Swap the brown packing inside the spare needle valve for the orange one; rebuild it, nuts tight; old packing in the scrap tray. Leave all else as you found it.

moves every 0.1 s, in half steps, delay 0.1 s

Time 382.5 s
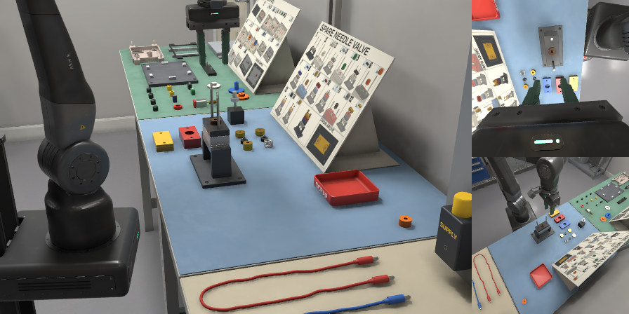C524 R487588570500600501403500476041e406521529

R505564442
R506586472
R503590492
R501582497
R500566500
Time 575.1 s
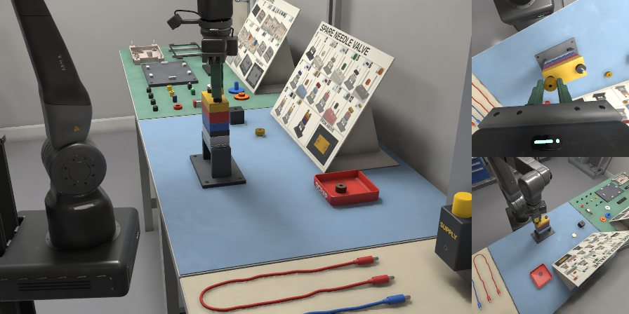C524 R489599553500600500516500599026e402521528

R500500500502576499500
R500500500500574500500
R500500500500574500500
R500500500500576500500
R500500500500576500500
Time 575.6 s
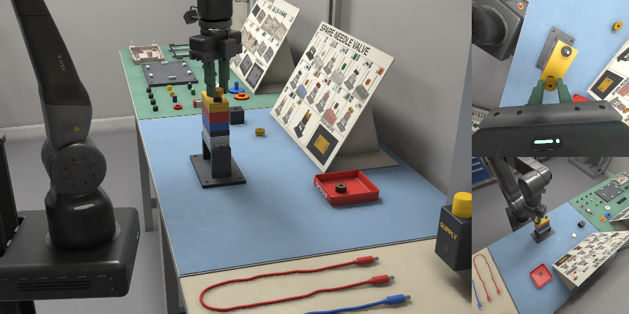C524 R489599553501600500576500565026e402521528

R500500500502574499500
R500500500502574499500
R500500500500576500500
R500500500500576500500
R500500500500574500500
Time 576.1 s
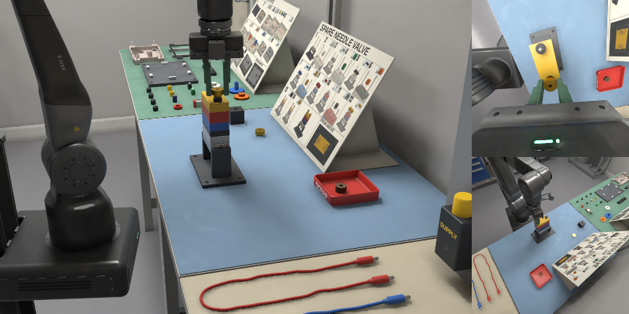C524 R489599553501600500600499500026e402521528

R500500500500574500500
R500500500500574500500
R500500500502562499500
R500500500502532499500
hold
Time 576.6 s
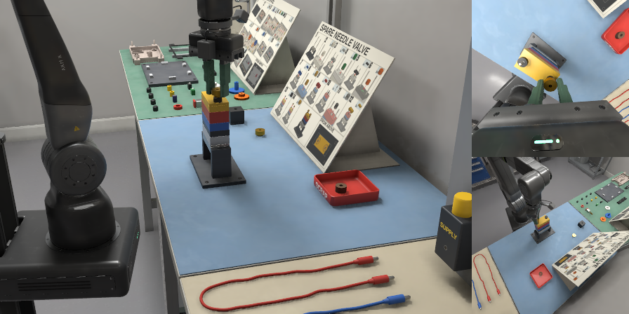C524 R490599553501600500581499441026e402521528

hold
R500500500500500500515
hold
hold
hold
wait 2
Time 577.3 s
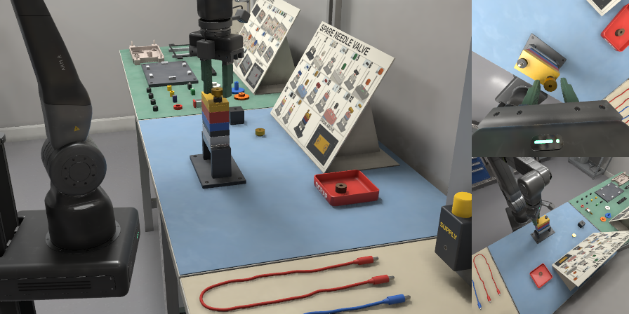C524 R490599553501600500580499441041e402521528

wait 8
R500500500500488500500
R500500500500464500500
R500500500500446500500
R500500500500440500500
R500500500500438500500
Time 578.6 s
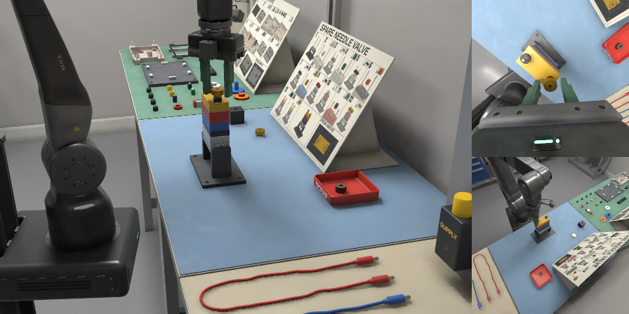C524 R490599553501600500592499461041e402521528

R499500498500438500500
R499498498500438500500
R500498500500438500500
R500500500500438500500
R500500500500438500500
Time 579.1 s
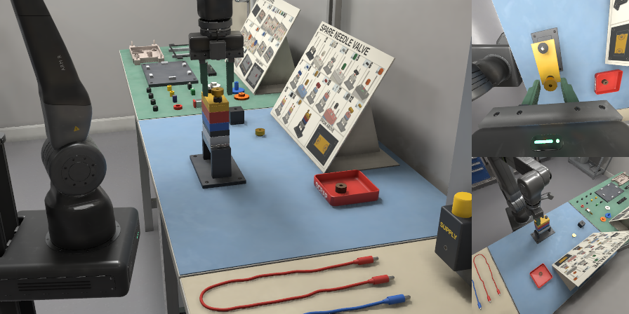C524 R489599553501600501598499518041e402521528

R500500500500440500500
R500500500500440500500
R500500500500438500500
R500500500500438500500
R500500500500438500500
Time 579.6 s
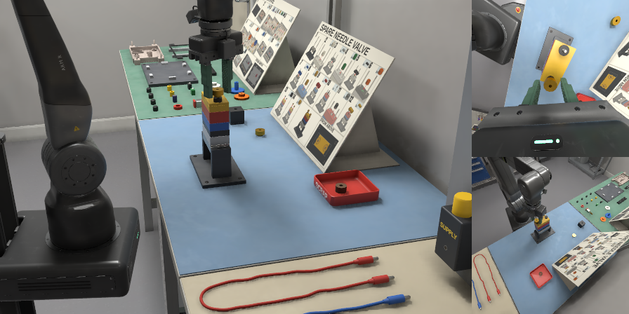C524 R489599553500600501572499569041e402521528

R500500500500438500500
R500500500500440500500
R500500500500440500500
R500500500500438500500
R500498500500438500500
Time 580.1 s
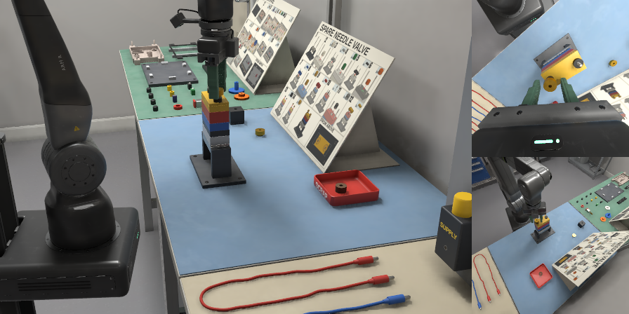C524 R489599553500600501523499597041e402521529

R499498498499438498500
R499500498499438498500
R500500500500438500500
R500500500498440501500
R500500500498440501500
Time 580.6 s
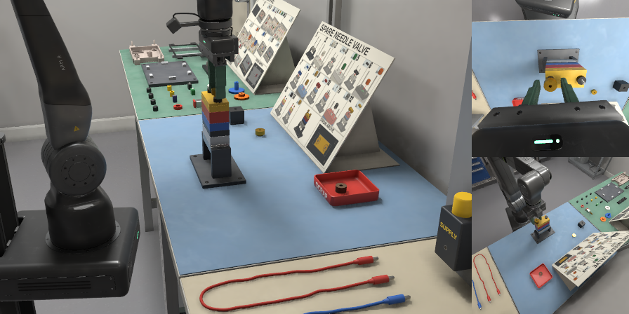C524 R489599553500600501465499594041e402521529

R500500500500438500500
R500500500500438500500
R500500500500450500500
R500500500500474500500
hold
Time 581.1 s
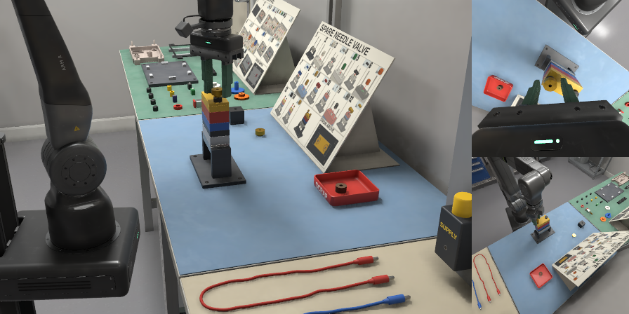C524 R489599553500600500421500562041e403521529

hold
hold
R501500497
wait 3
R498500501500500500497
hold
hold
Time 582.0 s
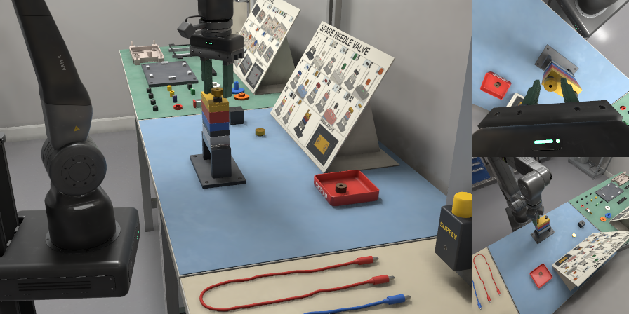C524 R489599552500600500419500559041e403521529

hold
hold
R500498500500500500497
hold
R500500500500500500497
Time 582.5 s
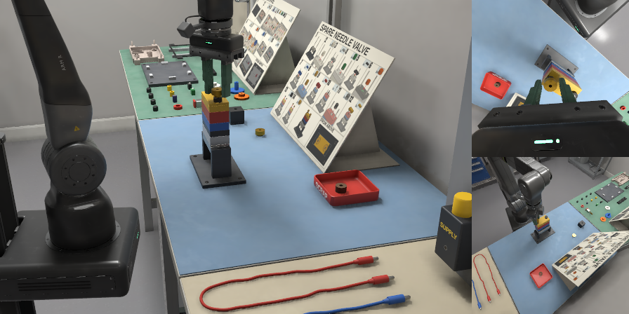C524 R489599552500600500419500559035e402521529

hold
R500500500500500500497
hold
R500500500500500500497
hold
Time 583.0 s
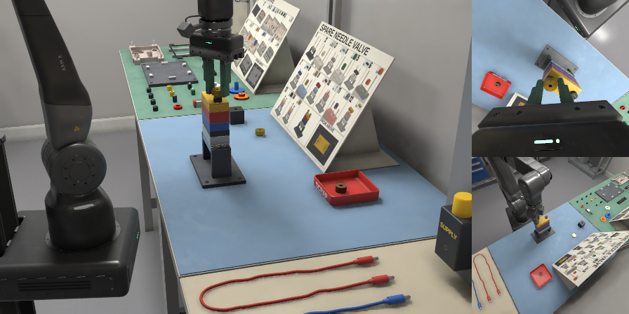C524 R489599552500600500419500559027e402521529

R500500500500500500497
hold
R500500500500500500497
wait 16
R500500500500516500500
R499500498500546500500
R499500498500570500500
R499500498500580500500
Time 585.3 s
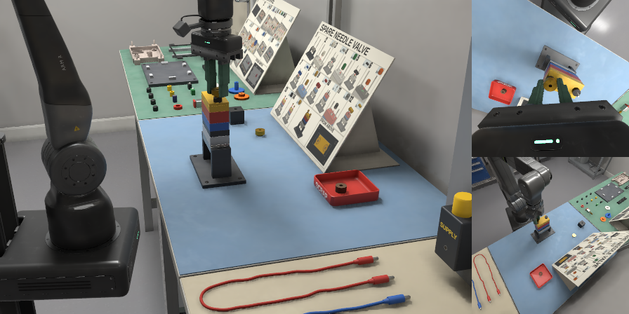C524 R489599552500600500435500576026e402521529

R500500500500580500500
R500500500500580500500
R500500500500580500500
R500500500502578499500
R500500500502578499500
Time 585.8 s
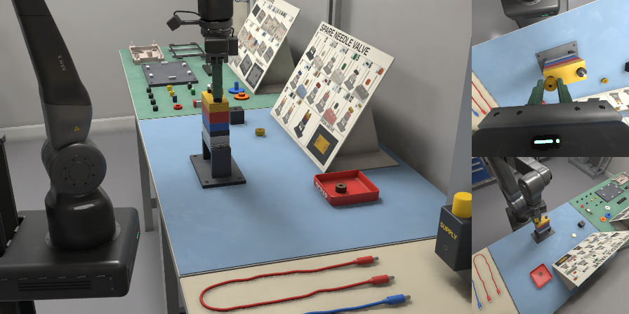C524 R489599553500600500504500600026e403521529

R500500500500580500500
R500500500500580500500
R500500500500580500500
R500500500500580500500
R500500500502580499500
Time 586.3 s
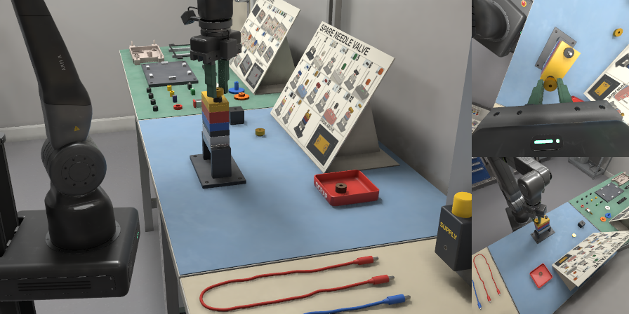C524 R489599553500600500571500570026e402521529

R500500500502578499500
R500500500500578500500
R500500500500580500500
R500500500500580500500
R500500500500580500500
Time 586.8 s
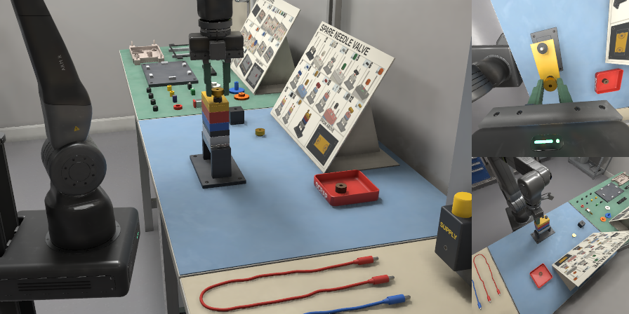C524 R489599553501600500600499503026e402521528

R500500500502580499500
R500500500502580499500
R500500500500564500500
R500500500500532500500
hold
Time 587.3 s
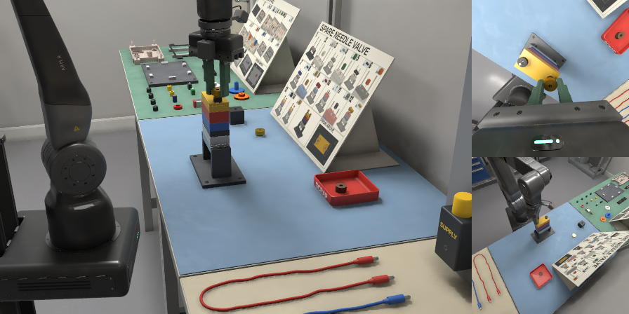C524 R490599553501600500581499442026e402521528

hold
R500500500500500500515
hold
hold
hold
hold
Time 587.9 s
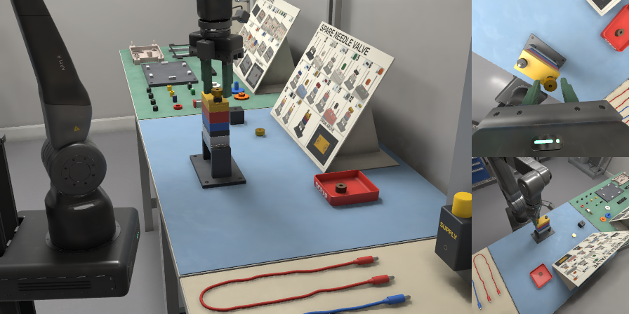C524 R490599553501600500580499441041e402521528

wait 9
R500500500500488500500
R500500500500464500500
R500500500500446500500
R500500500500440500500
R500500500500438500500
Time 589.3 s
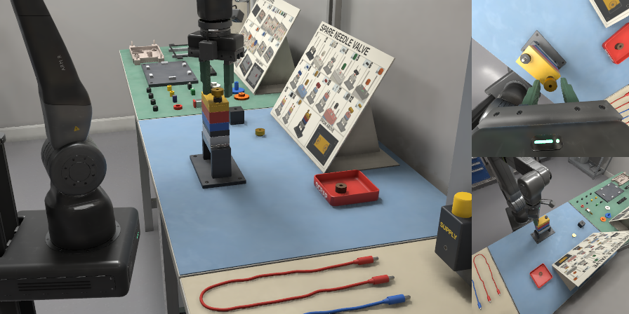C524 R490599553501600500592499461041e402521528

R500500500500438500500
R500498500500438500500
R500498500500438500500
R499500498500438500500
R499500498500438500500
